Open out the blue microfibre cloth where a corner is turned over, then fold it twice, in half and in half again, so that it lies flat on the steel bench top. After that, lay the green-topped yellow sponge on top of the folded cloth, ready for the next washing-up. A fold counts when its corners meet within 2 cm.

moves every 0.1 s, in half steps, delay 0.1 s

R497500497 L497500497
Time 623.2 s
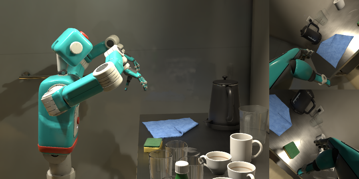C513 R500586623500600500600500496063t510492581i514569582m503570583r492570580l481569568e475564572 L494580697500600500400500504064t510508581i514431582m503430583r492430580l481431568e430569709

R497504497 L497504497
R499516498e503518501 L497516499e507520501
R499534498e505536502 L497534499e510540502
R499546498e506546499 L497548497e509554505
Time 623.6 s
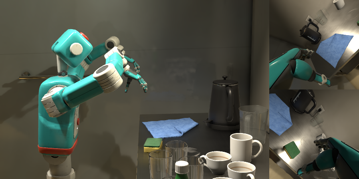C513 R501589622500600500600500496063t510492581i514569582m503570583r492570580l481569568e476565571 L495583697500600500400500504064t510508581i514431582m503430583r492430580l481431568e431571709

R498548496e506544499 L497548497e509556505
R497542497e504542500 L497542497e510550502
R497540497e505542502 L495540498e507548501
R497538497e505542502 L495540498e507546501
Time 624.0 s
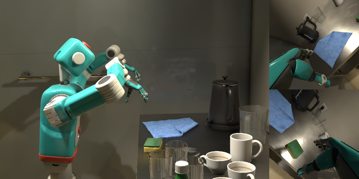C513 R501599622500600500600500496063t510492581i514569582m503570583r492570580l481569568e477575571 L495593697500600500400500504064t510508581i514431582m503430583r492430580l481431568e432583710

R497538497e505542502 L495538498e507546501
R496534500e505540502 L495534498e506542499
R496522500e502532505 L495522498e504528498
hold
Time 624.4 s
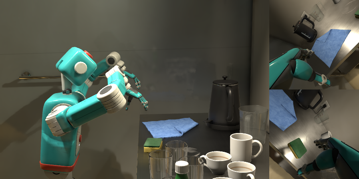C513 R501607623500600500600500496063t510492581i514569582m503570583r492570580l481569568e478584571 L495601697500600499400500504064t510508581i514431582m503430583r492430580l481431568e433593710

R497500497
hold
hold
hold
L497502499
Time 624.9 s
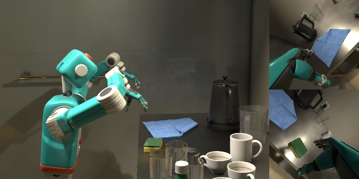C513 R500608622500600500600500496063t510492581i514569582m503570583r492570580l481569568e478585571 L494601697500600500400500504064t510508581i514431582m503430583r492430580l481431568e434595710

L502508505499496498500
L512520517497486497500
L527540527493476494500
L543560533490468493500e525548507
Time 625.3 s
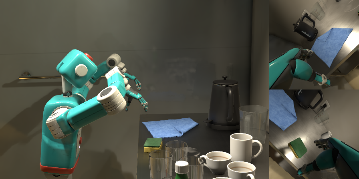C513 R500608622500600500600500496063t510492581i514569582m503570583r492570580l481569568e478585571 L496603699501600498400501499064t510508581i514431582m503430583r492430580l481431568e434597711

L557578530490464493500e534556503
L569590518494464492500e548570499
L583594494499468487500e564570487
L595588463508476483500e574570474
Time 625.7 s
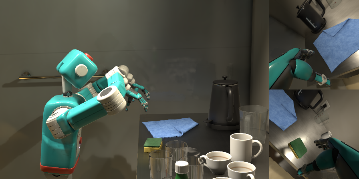C513 R500608623500600500600500496063t510492581i514569582m503570583r492570580l481569568e478585571 L509620705507599492404505474064t510508581i514431582m503430583r492430580l481431568e442609711

L601572432514486477500e585564460
L601550406518496470500e586548451
L594524385520506465500e582532444
L578500374520514461500e575520441
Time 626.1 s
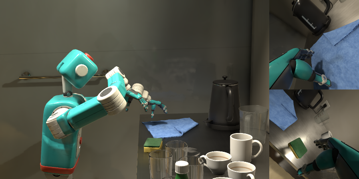C513 R501608622500600500600500496063t510492581i514569582m503570583r492570580l481569568e478585571 L531635692523597502409522464064t510508581i514431582m503430583r492430580l481431568e458622704

L558486374520518461500e561510445
L541478388517518464500e550504450
L524478415512516473500e537500460
L512486447508510483500e522500475
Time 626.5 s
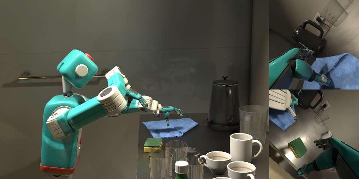C513 R500608622500600500600500496063t510492581i514569582m503570583r492570580l481569568e478585572 L546633667550586511416551479064t510508581i514431582m503430583r492430580l481431568e471624692

L503494477
hold
hold
hold
hold
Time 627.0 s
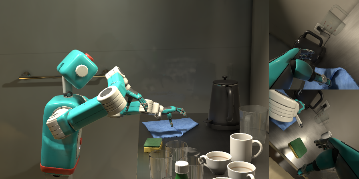C513 R500608623500600500600500496063t510492581i514569582m503570583r492570580l481569568e478585572 L548632660556582511419557484064t510508581i514431582m503430583r492430580l481431568e474624689

L495498498
L495496498
L495496498
hold
hold
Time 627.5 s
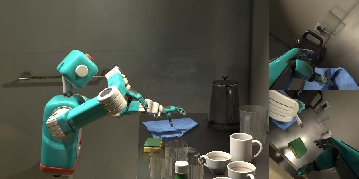C513 R500608622500600500600500496063t510492581i514569582m503570583r492570580l481569568e478585572 L547631660556582511419557484064t510508581i514431582m503430583r492430580l481431568e474624690

L497510497t500496501i500503501m500505500r500505500l500503502
L497522497t500488501i500512501m500512500r500512500l500509504
L497526497t500487501m500512500r500512500l500509504
L497526497t500489500i500510500m500512500r500512500l500510503
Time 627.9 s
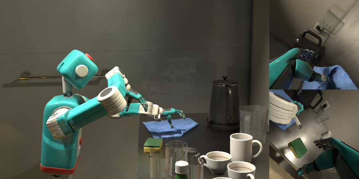C513 R500608622500600500600500496063t510492581i514569582m503570583r492570580l481569568e478585572 L547635660556582511419557484053t510501583i514438584m503438583r492438580l481437570e474625690

L498524496t500491499i500508499m500511500r500510500l500508501
L498524496t500497500i500508500m500505500r500505500
L497520497t500495500i500504500m500504500r500504500l500504500
L497516499t500497500m500501500r500502500l500503500
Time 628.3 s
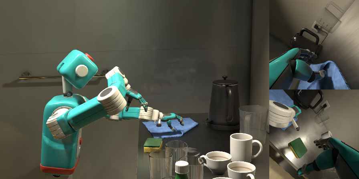C513 R500608622500600500600500496063t510492581i514569582m503570583r492570580l481569568e478585572 L547640659556582511419557484033t510491582i514449583m503449583r492448580l481446572e473628689

L499512498t500491498i500503499m500503499
L499512498t500499500m500501500
L499512498t500494499i500505499m500503499
L497512499t500502500i500499500m500500501
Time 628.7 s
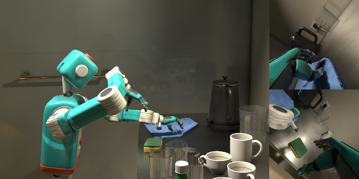C513 R500608622500600500600500496063t510492581i514569582m503570583r492570580l481569568e478585572 L548644659556582511419557484025t510486582i514452582m503451582r492450580l481449572e472630689

L497506499t500502500
hold
hold
L497506499t500504501
L497512499m500500499
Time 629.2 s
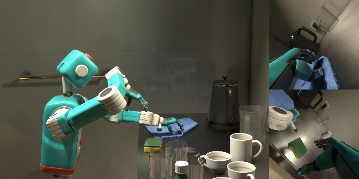C513 R500608622500600500600500496063t510492581i514569582m503570583r492570580l481569568e478585572 L548645659556582511419557484025t510485581i514450582m503451583r492450580l481449572e472630688

Lt500505501
Lt500508502
Lt499510501
Lt499512501
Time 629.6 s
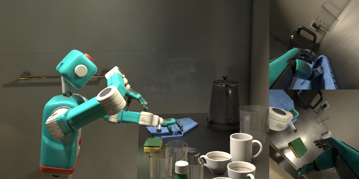C513 R500608622500600500600500496063t510492581i514569582m503570583r492570580l481569568e478585572 L547646659556582511420557484021t510481581i514450582m503451582r492450580l481449572e472631688

L497504499500502500500t499514501
L492502497500504500500t500515502
L487498495500506500500t500516502
L477498493500508500500t500517501
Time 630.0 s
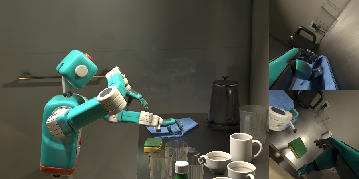C513 R501608622500600500600500496063t510492581i514569582m503570583r492570580l481569568e478585572 L547646659556582510419557486022t510482581i514450582m503451582r492450580l481449572e472631689

L471500489500512500500t500517501
L468502488500514500500
L468504488500514500500t500516500
L467504488500514500500
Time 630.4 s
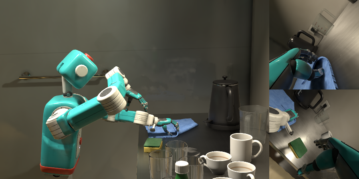C513 R500608622500600500600500496063t510492581i514569582m503570583r492570580l481569568e478585572 L541645657557582505418557493025t509486582i514450582m503451582r492450580l481449572e469630692

L467504488500514500500e486492517
L468504488500514500500t501516499
L471504489501512502500
L480506494501508502500
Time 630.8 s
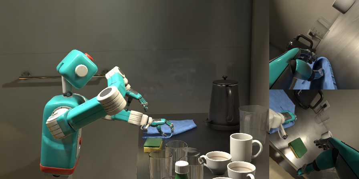C513 R500608622500600500600500496063t510492581i514569582m503570583r492570580l481569568e478585572 L535645655558582499418558501027t509487582i514450582m503451582r492450580l481449572e465629696

Lt501515500
L497504497
Lt500507501r500505500l500505500
L497502499t501498500i500503500m500501500
L500492500500504500500t501491498i500507499m500503499r500505500l500505500
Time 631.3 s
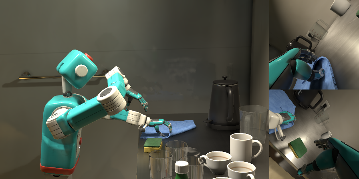C513 R500608622500600500600500496063t510492581i514569582m503570583r492570580l481569568e478585572 L534645654557582498418557503027t509487582i514450582m503451582r492451580l481450572e464629698

L503480503499508498500t500503500i500499500m500499500r500498500l501498500
L503482503t500497500i500501500m500502500r500503500l501502500
L503492501t500505501i500496501m500498501r500496500l500495500
L505500498
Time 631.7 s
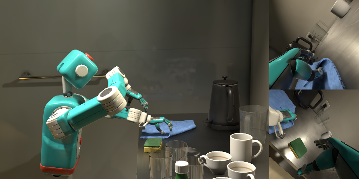C513 R501608623500600500600500496063t510492581i514569582m503570583r492570580l481569568e478585572 L535642655557582495418557506023t510485581i514452582m503452582r492454580l482453572e464627698

hold
L499500498r500498500
L497500499
hold
L499498498
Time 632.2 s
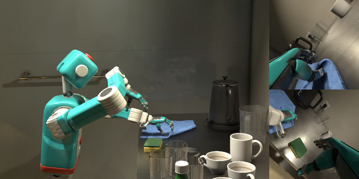C513 R500608622500600500600500496063t510492581i514569582m503570583r492570580l481569568e478585572 L536643655557582495418558506027t510487582i514451583m503451583r492451580l481449572e464627698

L505500498
L512502497
L520502496
L523500497
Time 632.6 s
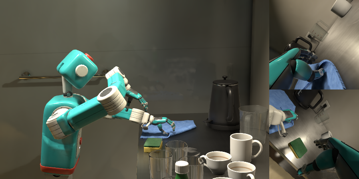C513 R500608622500600500600500496063t510492581i514569582m503570583r492570580l481569568e478585572 L538643655557582496418558506027t510487582i514451583m503451583r492451580l481449572e465628697

L512498497
hold
hold
L497498499
L501498502
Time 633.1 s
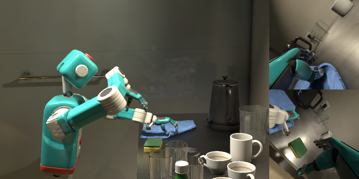C513 R500608622500600500600500496063t510492581i514569582m503570583r492570580l481569568e478585572 L540643654557582495418558506027t510487582i514451583m503451583r492451580l481449572e467628695

L506496513
L509496525
L509496531
L510496533
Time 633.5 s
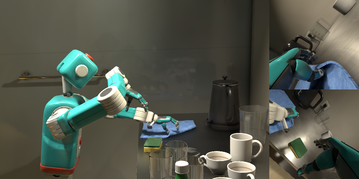C513 R500608622500600500600500496063t510492581i514569582m503570583r492570580l481569568e478585572 L542643658557582495418557506027t510487582i514451583m503451583r492451580l481449572e466627696

L509496535
L508494538
L508494538
L508496538
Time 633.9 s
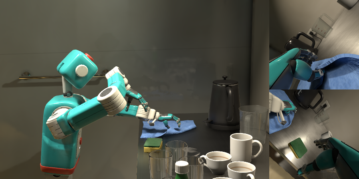C513 R500608622500600500600500496063t510492581i514569582m503570583r492570580l481569568e478585572 L545642666557582495418557506027t510487582i514451583m503451583r492451580l481449572e465625699

L508496538
L507496532
L504496518
hold
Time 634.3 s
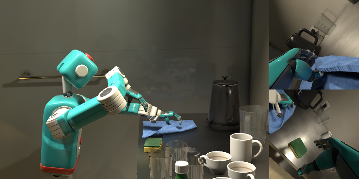C513 R500608623500600500600500496063t510492581i514569582m503570583r492570580l481569568e478585572 L547642674557582495418558506027t510487582i514451583m503451583r492451580l481449572e463623700

L497498497
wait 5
L496498495t500495500i500505500m500505500r500505500l500504500
L497496497
L497494497i500506500m500505500r500505500l500505500
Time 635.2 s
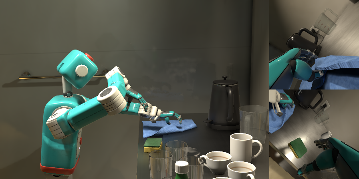C513 R500608622500600500600500496063t510492581i514569582m503570583r492570580l481569568e478585572 L547642674557582496418558506025t510487582i514452583m503451583r492451581l481449572e463623700

Lt500496500i500506500m500505500r500506500l501505500
L497496499t499497500i500506500m500505500r500506500l501505500
L497494499t499497500i500506500m500505500r500506500l500506500
Lt500497500i500506500m500505500r500506500l500505500
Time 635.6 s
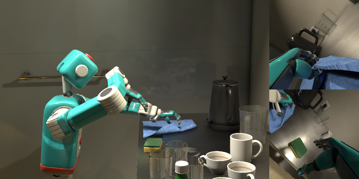C513 R500608622500600500600500496063t510492581i514569582m503570583r492570580l481569568e478585572 L547641674557582495418558506013t510481582i514459583m503458583r492459581l482456572e463623700

L497494497t500496500i500506500m500505500r500506500l500505500
Lt500496500i500506499m500505500r500506500l500506500
L497492497503504501500t500496500i500507498m500506500r500506500l500506500
L489474496510520513500t500495500i500506498m500506500r500506499l500506500
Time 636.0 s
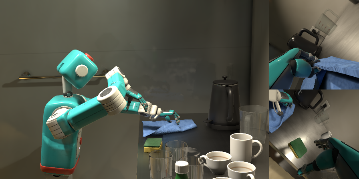C513 R500608622500600500600500496063t510492581i514569582m503570583r492570580l481569568e478585572 L547640674557582496418558506003t510478582i514466583m503464583r492466581l482462572e463622700

L482456495518536525500t500494500m500507499l501506500
L479450492520544531500t500493500
L479452487519548529500t500491497r500501500
L479458483521550523500t501484495i498508497m501507497
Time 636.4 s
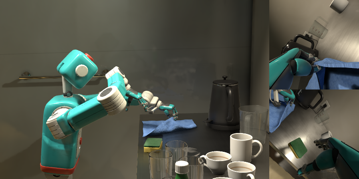C513 R500608623500600500600500496063t510492581i514569582m503570583r492570580l481569568e478585572 L545633674543590494415543530001t510478584i515467583m502467585r492471580l482469573e464613702

L483466481525552517500t501479491i498511495m501508496
L486476482528554514500
L487484481528554509500
L489486481530552509500
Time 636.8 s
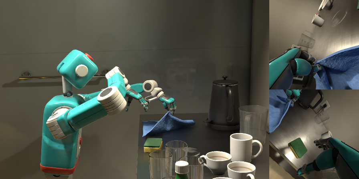C513 R501608622500600500600500496063t510492581i514569582m503570583r492570580l481569568e478585572 L541626671528596498428522566000t510478583i513468582m501469584r492472580l482470572e469608698

L491486480530552509500
L491488480530552509500
L489490481529552507500
L490490482529552507500
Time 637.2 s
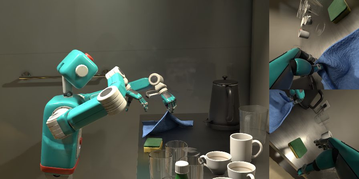C513 R501608622500600500600500496063t510492581i514569582m503570583r492570580l481569568e478585572 L540624667523597510459500591000t511478583i513468582m502470584r492472580l482470572e476604689

L492492482529550507500
L494494481529550502500
L494496481528552494500
L492498482528552490500
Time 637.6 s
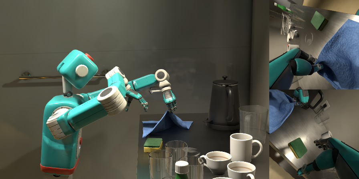C513 R501608622500600500600500496063t510492581i514569582m503570583r492570580l481569568e478585572 L539622664525594521497479598000t512478583i513468582m502470584r492472580l482470572e482599677

L493500484527552488500
L494500485527552486500
L495502485527552486500
L497504484527552486500e502496490
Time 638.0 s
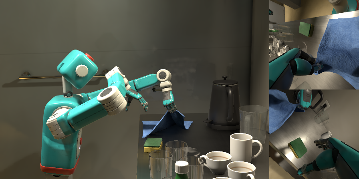C513 R500608622500600500600500496063t510492581i514569582m503570583r492570580l481569568e478585572 L540622661543586527531458586000t513478583i513468582m502470583r492472580l482470572e483598673

L498504486525552487500
L496504486525552487500
L497504488526548489500
L497502493516530493500
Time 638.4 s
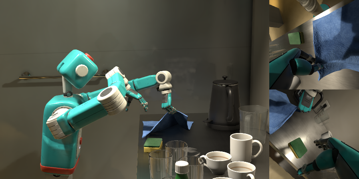C513 R500608622500600500600500496063t510492581i514569582m503570583r492570580l481569568e478585572 L541622658561576522554440558000t513477583i513468582m502471583r492472580l482470572e483597673

L496500495
hold
hold
hold
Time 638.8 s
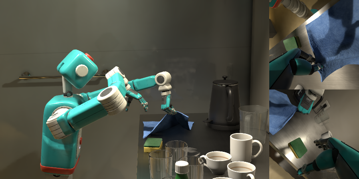C513 R500608622500600500600500496063t510492581i514569582m503570583r492570580l481569568e478585572 L542622657566573519559434546000t513477583i513468582m502471583r492472580l482470572e483597673

hold
L493498499
L491498500
hold
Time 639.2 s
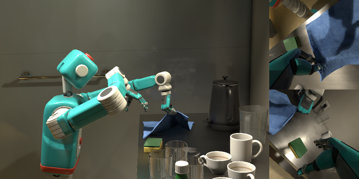C513 R500608622500600500600500496063t510492581i514569582m503570583r492570580l481569568e478585572 L541622657566573519559434546000t513477583i513468582m502471583r492472580l482470572e483597673

hold
hold
L506516484493490499500
L517530473484478498500
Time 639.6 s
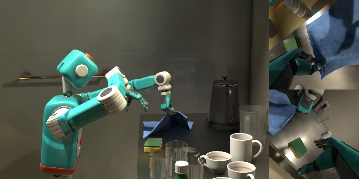C513 R500608622500600500600500496063t510492581i514569582m503570583r492570580l481569568e478585572 L541623657566573519559435548000t513477583i513468582m502471583r492472580l482470572e483597674

L520534467482474499500
L519534468482474499500
L517534473481474497500
L513534479481474495500
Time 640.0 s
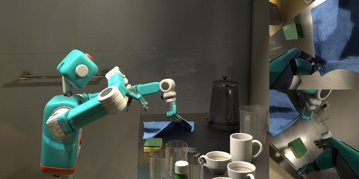C513 R501608622500600500600500496063t510492581i514569582m503570583r492570580l481569568e478585572 L547631651562575521548442566000t513477583i513468582m502471583r492472580l482470572e486601667

L510532483481474495500
L509532485481474495500
L508532488481476495500
L506530489481478497500
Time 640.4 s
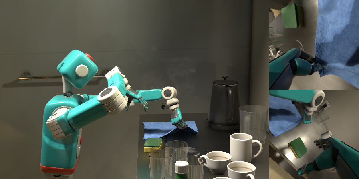C513 R500608622500600500600500496063t510492581i514569582m503570583r492570580l481569568e478585572 L551638647560577522531452582000t513477583i513468583m502471583r492472580l482470572e487605664

L501518493488486499500
L494506496
L490500498499498498500
hold
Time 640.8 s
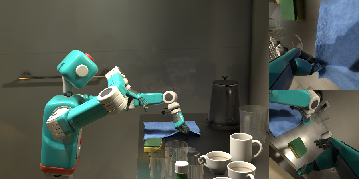C513 R500608622500600500600500496063t510492581i514569582m503570583r492570580l481569568e478585572 L552642646559578521524458588000t513477583i513468583m502471583r492472580l482470572e487608663

hold
Rt500505501i500496501m500494500r500494500l500496502 L491498495t499480492l499498500
Rt500512501i500488501m500488500r500488500l500491504 L490498493t498487495i501504498m501499499r499495501l498496501
Rt500513500i500487500m500488500r500488500 L490496491t498500498i501492500m500489500r499486501l497486501
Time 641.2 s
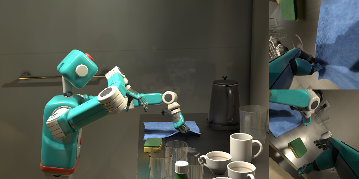C513 R500608622500600500600500496062t510495582i514567583m503567583r492567580l481567569e478585572 L552641645559578522523458588000t513477583i513468583m502471583r492472580l482470572e487608664

Rt500511500i500490500m500488500r500488500l500492503 L490496491t497509499i501482501m500482500r499480501l498482500
Rt500510500i500491500m500490500r500490500l500492501 L490496491t497512499i500483499m501485499r501484500l500482499
Rt500505500i500497500m500497500l501492500 L488494492500498500500t498511500i500488500m501488499r501490499l501490498
R497504499500494500500t500505500i500497500m500496500l500496500 L479472498497484503500t499505500i500497500m501495500r501496499l501496499
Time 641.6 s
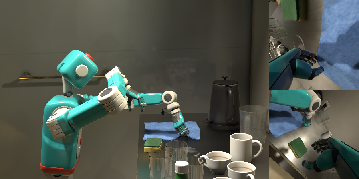C513 R500608622500600500600500496034t510509582i514553583m503552583r492552580l481555572e478585572 L552641644559578522523458588023t510485582i514452583m502454583r491453581l481453573e487608664

R498508501500488500500t500504499i500498499l500497500e499502492 L470452507492470508500t500501500m500498500l501497499
R501514508502486499500t501509498i500495499m500497499e498500495 L463454521489460509500i500501500e486476548
R503518516501484497500t500503500i500497500m500499500 L459468536484454507500
R506524524501484497500t500498500i500499500 L458486553478448505500
